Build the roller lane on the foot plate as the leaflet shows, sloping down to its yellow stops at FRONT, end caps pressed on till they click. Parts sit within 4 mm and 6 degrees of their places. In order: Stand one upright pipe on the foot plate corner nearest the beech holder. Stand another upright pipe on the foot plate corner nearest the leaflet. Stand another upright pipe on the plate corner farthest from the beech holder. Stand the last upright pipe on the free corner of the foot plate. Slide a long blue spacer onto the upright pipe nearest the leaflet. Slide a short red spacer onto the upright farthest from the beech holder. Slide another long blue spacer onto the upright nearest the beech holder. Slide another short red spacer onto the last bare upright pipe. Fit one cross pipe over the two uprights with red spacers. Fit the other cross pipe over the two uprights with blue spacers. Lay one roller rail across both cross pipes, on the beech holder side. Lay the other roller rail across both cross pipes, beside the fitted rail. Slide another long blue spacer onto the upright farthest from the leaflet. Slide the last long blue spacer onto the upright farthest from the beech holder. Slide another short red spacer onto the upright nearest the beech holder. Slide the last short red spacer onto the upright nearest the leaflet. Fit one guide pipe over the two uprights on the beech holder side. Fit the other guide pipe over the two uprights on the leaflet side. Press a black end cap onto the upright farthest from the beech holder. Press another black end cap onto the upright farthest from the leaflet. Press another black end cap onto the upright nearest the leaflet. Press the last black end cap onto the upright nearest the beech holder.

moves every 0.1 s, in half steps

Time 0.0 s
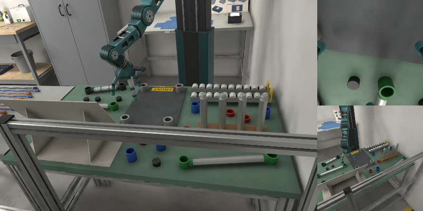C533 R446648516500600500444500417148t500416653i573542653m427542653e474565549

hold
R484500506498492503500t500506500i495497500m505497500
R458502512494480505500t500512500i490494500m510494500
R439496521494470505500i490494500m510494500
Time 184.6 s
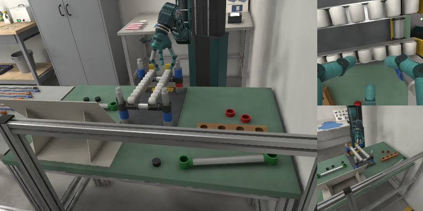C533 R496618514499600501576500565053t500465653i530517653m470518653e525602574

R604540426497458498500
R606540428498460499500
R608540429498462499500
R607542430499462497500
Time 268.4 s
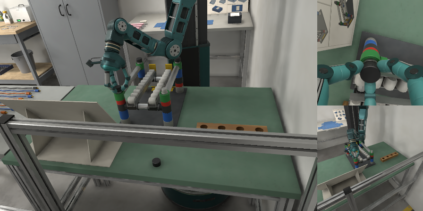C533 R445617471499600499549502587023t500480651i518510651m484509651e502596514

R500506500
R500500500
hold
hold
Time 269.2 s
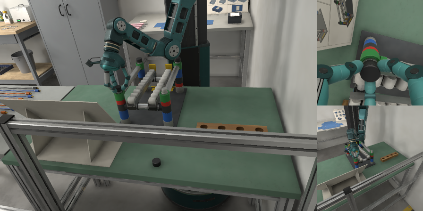C533 R445617471500600500550500587024t500479651i519511651m484509652e501596513

R500496500t500499500i501501500
R500484500t500499500i501501500m499501500
R500468500500500500500t500498500i501501500m499501500
R501454498t500494500i504503500m493504500
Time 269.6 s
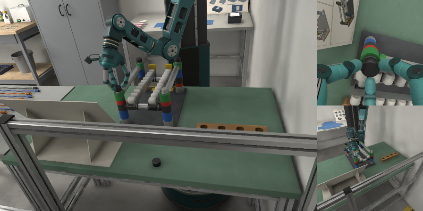C533 R444612471500600500550500587030t500476651i521512652m481511652e500595512

R506452492500498500500t500495500i503502500m495503500
R516462470500494500500t500494500i505503500m493504500
R530478443501490498500t500497501
R546498415501484498500
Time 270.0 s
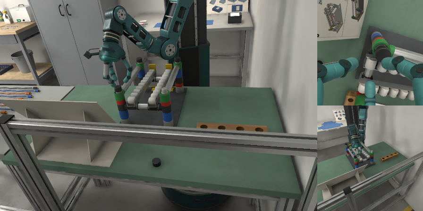C533 R449606463500600500545500589043t500470652i526515652m475515652e497593507

R556512398500482500500
R561518391500482500500
R561520391500482500500
R558528392498482499500
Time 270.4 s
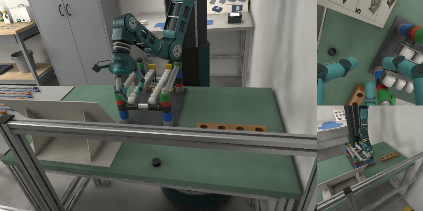C533 R462610440500600501532499595044t500469652i526515652m474515652e502591498

R556538395498484499500
R550556403497488501500
R547570411497490501500
R543584420497492501500
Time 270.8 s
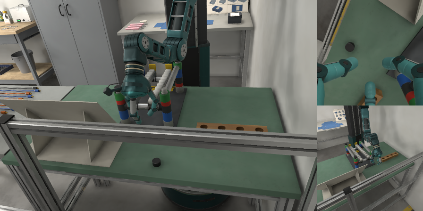C533 R471620422500600501524499597044t500469652i527515652m474515652e507589490

R538594427497494501500
R530596438497496501500
R523590450499496502500
R514576469
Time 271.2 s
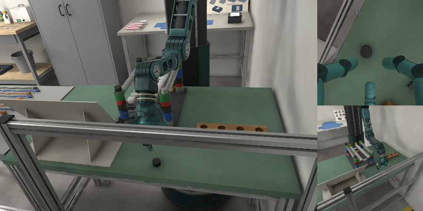C533 R479640409500600501520499598044t500469652i527515652m474515652e510587485

R509556484
R501530496
hold
R499502502498500499500
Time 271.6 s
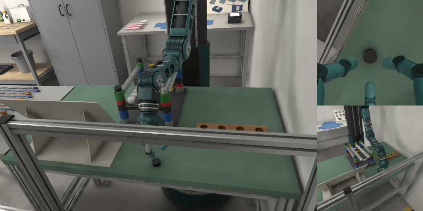C533 R480647406500600501520499598044t500469652i527515652m474515652e510587483

hold
hold
hold
hold
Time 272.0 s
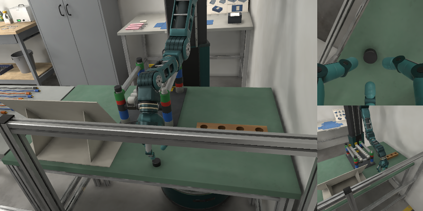C533 R480647406500600500520499598044t500469652i527515652m474515652e510587484

R497528501
R497558501499500502500
R499568502
R501556498t500503500i499499500m502499500
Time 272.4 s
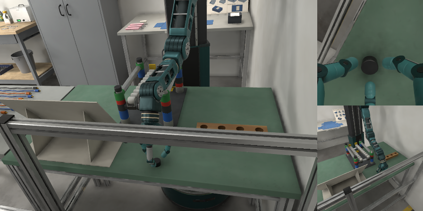C533 R479657406500600500520500598044t500469652i527515652m474515652e510586483

R499536497t500505500i497498500m504498500
R500518500t500505500
Rt500505500i497498500m504498500
Rt500505500i497498500m504498500
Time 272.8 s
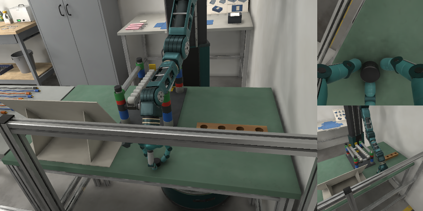C533 R479662406500600500520500598034t500476652i523513652m478513652e509585481

R500500500t500505500i497498500
Rt500505500i497498500m504498500
Rt500505500i497498500m504498500
Rt500505500i497498500m504498500
Rt500505498i495497498m506497498
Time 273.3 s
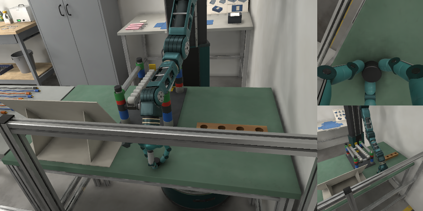C533 R479662406500600500520500598027t500481653i521512652m481511653e509585481

Rt500515492i481489490m519489489
Rt500525485i470483480m531482478
Rt500527483i467481476m533481474
Rt500524486i470483480m530483479
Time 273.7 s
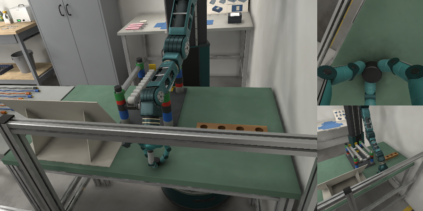C533 R479662406500600500520500598023t500483652i519511651m482510651e509585481

Rt500518490i477487486m524487485
R500494500m523487486
R500472500
R501446503
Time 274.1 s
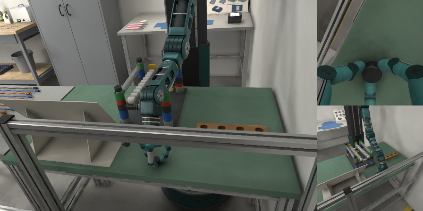C533 R479660406500600500520500598023t500482652i519511651m482510651e509585482

R504418515
R508398530501498498500t500521489i474485484m527485483
R512390542501496498500t500523486i471483480m529483479
R515390552501494498500t500526484i468482477m532482476
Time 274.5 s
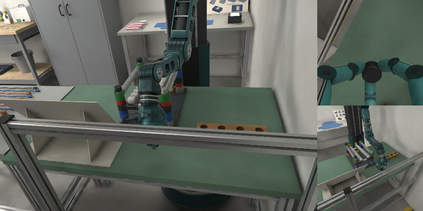C533 R481640412500600499518501598023t500483652i519511651m482510651e512590489

R518394561
R518398569503496499500m532482477
R522412581503494499500
R526426593503494499500
